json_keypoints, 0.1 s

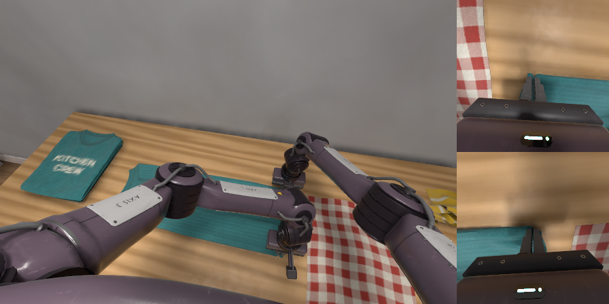R 566 -119 837, 0 0 -100, 0 -100 0, 3. L 338 -119 837, 0 -1 -100, 0 100 -1, 4. Base. Head 12 52. Camera 129 13 1596, 61 13 -78, 20 -98 0
{"right": {"points": [566.1, -118.5, 956.9, 565.7, -106.9, 836.9, 565.7, -130.1, 836.9]}, "left": {"points": [337.7, -117.8, 956.9, 337.9, -106.8, 836.8, 337.7, -131.2, 837.0]}, "base": [0.0, 0.0, 0.000], "head": [0.202, 0.900]}

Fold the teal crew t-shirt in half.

{"right": {"points": [565.5, -116.2, 954.4, 564.9, -103.0, 834.5, 565.0, -128.8, 834.4]}, "left": {"points": [339.1, -114.6, 954.1, 339.0, -102.3, 834.0, 338.9, -128.1, 834.1]}}
